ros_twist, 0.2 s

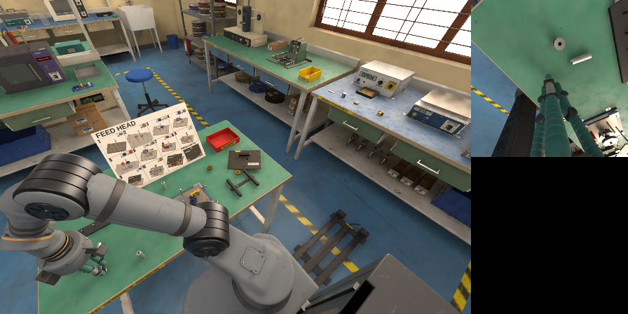R 409 393 45, 0 0 -100, 98 19 0, 19. Base. Camera 5 123 762, 56 -40 -72, -58 -81 0

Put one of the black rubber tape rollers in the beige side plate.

twist: {linear: {x: 0.037, y: -0.182, z: 0.087}, angular: {x: 0.01, y: -0.01, z: 0.42}}
gripper: {position: 0.010}
cmd_vel: {linear: {x: 0.000, y: 0.000}, angular: {z: 0.00}}
